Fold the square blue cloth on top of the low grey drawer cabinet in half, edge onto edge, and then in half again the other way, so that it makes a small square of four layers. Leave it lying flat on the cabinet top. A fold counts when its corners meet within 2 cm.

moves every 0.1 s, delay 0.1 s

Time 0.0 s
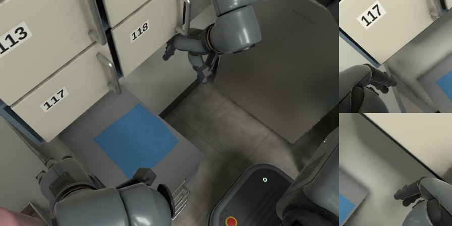C564 R508656359500600500427500568096t517487622i529606624m506607625r482607621e595623398 L460636279500600500573500432096t517513622i529394623m506393625r482393621e503649201

hold
R508508498496502500500t500506502i499494501m500494500r501494500
R520521495489506500500t500511502i499489501m500488500r501488500
R526526494484508500500t500512501i499489501m500488500r501488500
R526524492483509500500t500512500i499488500m500488500r501489500
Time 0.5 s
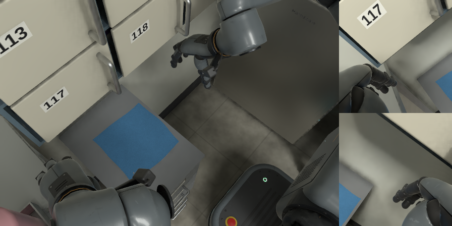C564 R513662357500599489431508572086t517495624i528597625m506599625r483598621e599626401 L460636279500600500573500432096t517513622i529394623m506393625r482393621e503649201

R524521490484510500500t500510500i499488500m500488500r501488500
R522520489484510499500t500511500i499489500m500488500r501488500
R521518488484510498500t500513500i499489500m500488500r501488500
R521518488485511498500t500511500i499489500m500488500r501488500
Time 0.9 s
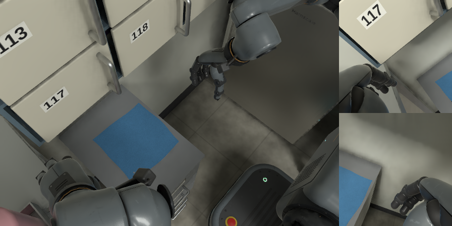C564 R523671352496594465442526577059t517508624i527583625m506584625r484584621e608635405 L460636279500600500573500432096t517513622i529394623m506393625r482393621e503649201

R521518487485511498500t500510500i500495500m500495500r500495500
R520517486485511498500t500502500i500495500m500495500r500495500
R518516486486511497500t500502500m500497500
R515516487486511497500m500499500
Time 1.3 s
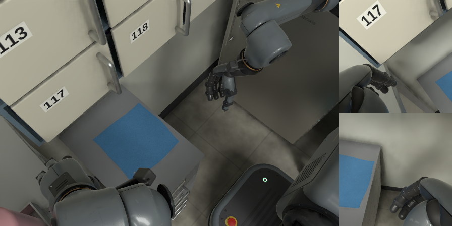C564 R533679345490582444459548578040t517518624i526574625m506574625r485574621e617644407 L460636279500600500573500432096t517513622i529394623m506393625r482393621e503649201

R512515489485511496500t500511498i499493499m500497499
R510515491485511495500t500502500i500498500m500499500
R508513493486510495500i500501500
R506512494486511495500
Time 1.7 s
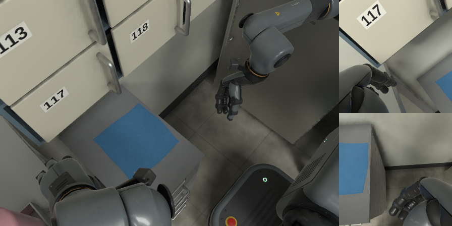C564 R537685340485571431473564572032t517523623i526570625m506573624r485573621e622649408 L460636279500600500573500432096t517513622i529394623m506393625r482393621e503649201

R505512495486511495500
R504510497486511495500
R502508499486511494500
R501507500487511494500
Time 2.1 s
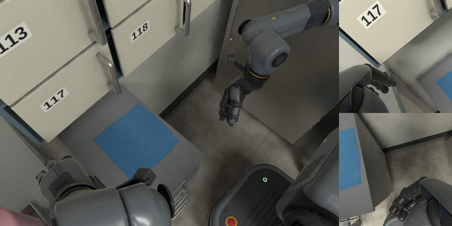C564 R539689338477556420490580559036t517521624i526573625m506573625r485573621e627654407 L460636279500600500573500432096t517513622i529394623m506393625r482393621e503649201

R501500500500500500500
L502498502
R502499501500500501500
hold
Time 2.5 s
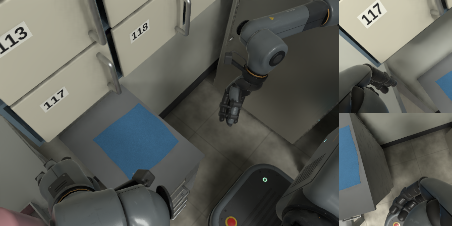C564 R538689338476554419492581557036t517520624i526573625m506573625r485573621e628655407 L460636279500600500573500432096t517513622i529394623m506393625r482393621e503649200

R502499501500500500500
R502500501
Re501496501
Re501492501
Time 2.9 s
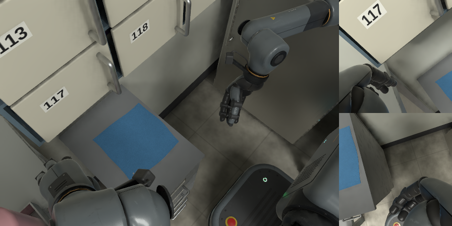C564 R538689338476554420492581557036t517520624i526573625m506573625r485573621e628655407 L460636279500600500573500432096t517513622i529394623m506393625r482393621e503649201

Re500490501 L501499500
hold
hold
hold
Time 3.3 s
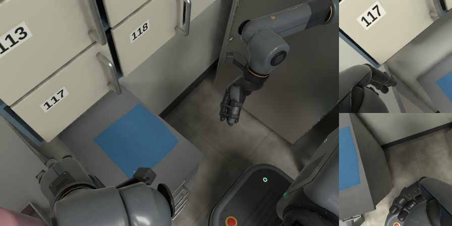C564 R538689338476554420492581558036t517520624i526573625m506573625r485573621e629652408 L460636279500600500573500432096t517513622i529394623m506393625r482393621e503649201

hold
R500500500
R500498500 L500498499
R500493500e500493500 L500493500e500494500
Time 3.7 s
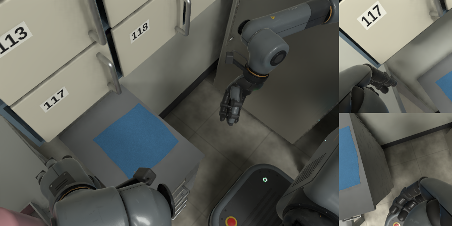C564 R538689338476554420492581557036t517520624i526573625m506573625r485573621e628652408 L460636279500600500573500432096t517513622i529394623m506393625r482393621e503649201

R501486500e501485500 L500486501e500486500
R501481500e501480500 L501481500e500480500
R501476500e500478500 L501476500e500477500
R500473500e499477500 L500473500e499474501
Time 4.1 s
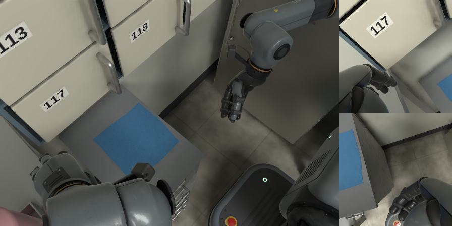C564 R539681338476554419492581557036t517520624i526573625m506573625r485573621e628647408 L460629279500600500573500432096t517513622i529394623m506393625r482393621e503643201

R500475500e499477500 L500475500e500475500
R500480500e500479500 L500480500e500480500
R500480500e500479500 L500479500e500480500
R500481500e500480500 L500480500e500481500
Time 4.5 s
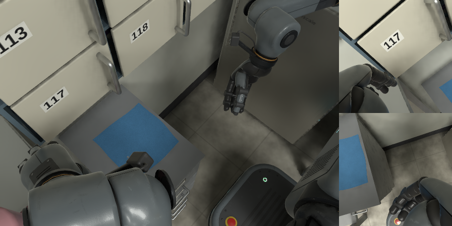C564 R539671338476554420492581557036t517520624i526573625m506573625r485573621e628637408 L460618279500600500573500432096t517513622i529394623m506393625r482393621e503633201

R500481500e500481500 L500481500e500481500
R500481500e500482500 L500482500e500482500
R500481500e500481500 L500481500e500481500
R500482500e500481500 L500481500e500481500
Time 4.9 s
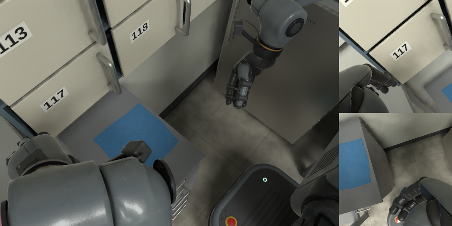C564 R539662338476554420492581557036t517520624i526573625m506573625r485573621e628628408 L460610279500600500573500432096t517513622i529394623m506393625r482393621e503624201

R500482500e500482500 L500482500e500482500
R500483500e500483500 L500483500e500483500
R500486500e501484500 L500486500e501486499
R500492500e501489500 L500492500e501491499
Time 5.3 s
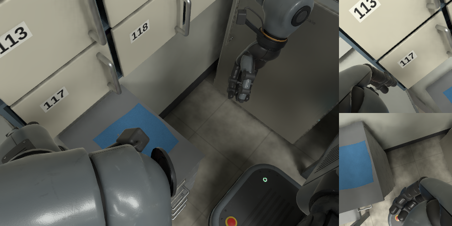C564 R538655338476554420492581557036t517520624i526573625m506573625r485573621e628620408 L460602279500600500573500432096t517513622i529394623m506393625r482393621e503616201

R500498500
hold
L500500500
hold
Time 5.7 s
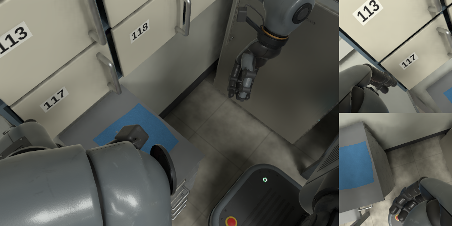C564 R538654338476554420492581557036t517520624i526573625m506573625r485573621e628617408 L460601279500600500573500432096t517513622i529394623m506393625r482393621e503614201

Lm500501500r500501500
R504500498497503499500 L502506501499501499500t500495502i499506501m500506500r501506500
R509501496491509497500 L503516502497504498500t500489502i499511501m500512500r501512500
R511502496488512495500 L504522502496505497500i499511501m500512500r501512500
R510502497487512494500 L505524502495505497500t500489500i499512500m500512500r501512500
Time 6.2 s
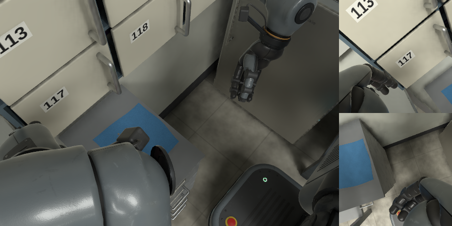C564 R540654337472550418497585553036t517520624i526573625m506573625r485573621e631618407 L460604279502600498571497430092t517508623i528401625m506399625r483399621e503615200

R508502497487512494500 L506524501495505497500t500490500i499512500m500512500r501512500
R506502498487511494500 L506523500496505497500t500490500i499511500m500512500r501512500
R504501499487511494500 L506523500496505497500t500488500i499511500m500512500r501512500
R503501499487512494500 L507524500496504496500t500489500i499512500m500512500r501512500
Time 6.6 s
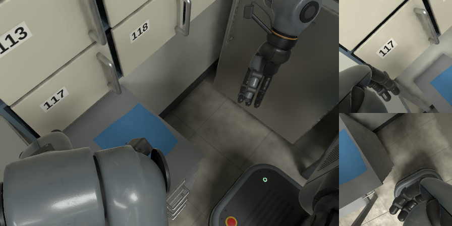C564 R543654336461537416513593534036t517520624i526573625m506573625r485573621e639620406 L463615279506599491565489425063t517495624i527415625m506415625r484415621e504619200

R502501498487512494500 L506524500496505496500t500491500i500505500m500505500r500505500
R501501498487512494500 L506523500496505497500t500492500i500505500m500505500r500505500
R501501498488512494500 L505524500496505497500t500498500i500503500m500502500r500502500
R501501497488512494500 L504524501497505496500t501489498i499510498m500506499e505504496
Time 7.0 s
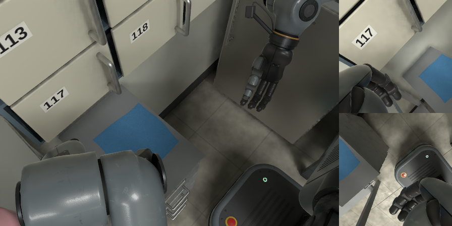C564 R544654336448524418527596512036t517520624i526573625m506573625r485573621e644623405 L466625279510598484559481421042t517483624i526425625m506424625r485425621e506623199

R500500497487511494500 L503524501498505497500t500498500i500501500m500501500
R499500497487511493500 L503524502498505497500t500492498i500503499m500503499
R498500499488512493500 L503524503498505497500t499503501i500496501m500498501
R497500500488512493500 L502524503499505498500m500499500
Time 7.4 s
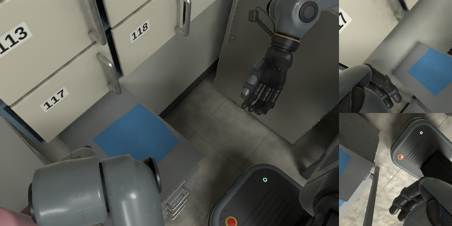C564 R543654334436515424536592488036t517520624i526573625m506573625r485573621e648625404 L468636280514597479551475418032t517477623i526430624m506428624r485427621e508625198

R496500501488512493500 L502524504499505499500
R495500502488512493500 L502524504500505499500
R493499503488513493500 L502524506501505499500
R493499503489512493500 L502523506502505500500
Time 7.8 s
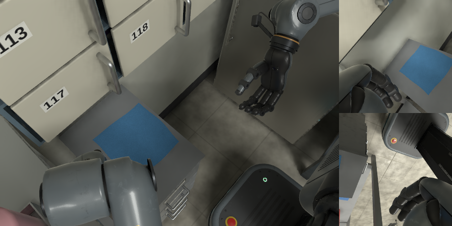C564 R541654335423510437542582461036t517520624i526573625m506573625r485573621e650627402 L469648281515596477543473414036t517480624i526428625m506427624r485427621e509628197

R493499503489512493500 L501523507503506501500
R493500503488512493500 L500523508504505502500
R492500503488512493500 L499522509505505502500
R492500504489513493500 L499520510506505503500
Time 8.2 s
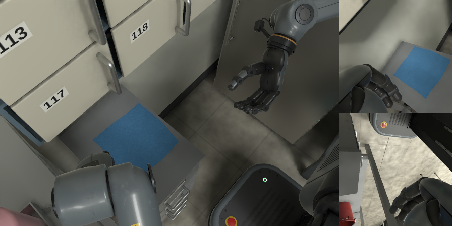C564 R537654337414509449542570442036t517520624i526573625m506573625r485573621e651629402 L469657285512597480537477410036t517480624i526428625m506427624r485427621e511632197

R492500503489513493500 L498518511506504504500
R492500503489512493500 L498516511507504504500
R492500504489512492500 L497513511507503504500
R492501504489513492500 L497511511507503505500
